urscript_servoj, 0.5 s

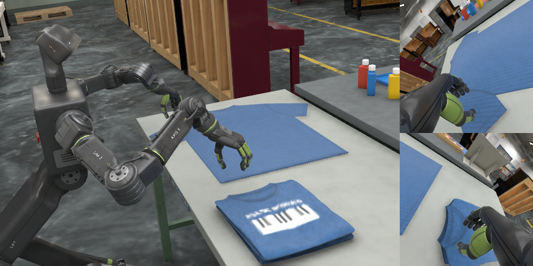R joints 49 73 -28 113 59 -90 48, 468 -416 938, 1 0 -100, 93 -36 1, 41, tips 15 19 124, 21 75 125, 4 75 125, -12 76 122, -27 78 110. L joints 80 49 -70 126 54 -104 85, 452 191 910, 0 0 -100, -95 -31 0, 42, tips 15 -18 124, 21 -75 125, 4 -76 125, -12 -76 122, -27 -78 109. Torso joints 307. Base. Camera -12 -1673 1611, 27 88 -39, 94 -33 -9
servoj([0.8582, 1.2796, -0.4961, 1.9674, 1.0250, -1.5680, 0.8304]) # right
rq_move(145) # right
set_thumb([0.015, 0.019, 0.124]) # right
set_index([0.021, 0.075, 0.125]) # right
set_middle([0.004, 0.075, 0.125]) # right
set_ring([-0.012, 0.076, 0.122]) # right
set_little([-0.027, 0.078, 0.110]) # right
servoj([1.4019, 0.8516, -1.2247, 2.1993, 0.9446, -1.8081, 1.4828]) # left
rq_move(143) # left
set_thumb([0.015, -0.018, 0.124]) # left
set_index([0.021, -0.075, 0.125]) # left
set_middle([0.004, -0.076, 0.125]) # left
set_ring([-0.012, -0.076, 0.122]) # left
set_little([-0.027, -0.078, 0.109]) # left
set_torso([0.307])
set_base([0.000, 0.000, 0.0000])

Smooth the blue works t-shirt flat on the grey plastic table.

servoj([0.8709, 1.0631, -0.6046, 2.0216, 0.8940, -1.5775, 0.8409]) # right
rq_move(144) # right
set_thumb([0.015, 0.018, 0.124]) # right
servoj([1.3497, 0.9120, -1.2809, 2.2724, 0.8871, -1.8203, 1.6135]) # left
rq_move(142) # left
set_thumb([0.015, -0.019, 0.124]) # left
set_base([0.000, 0.000, 0.0003])
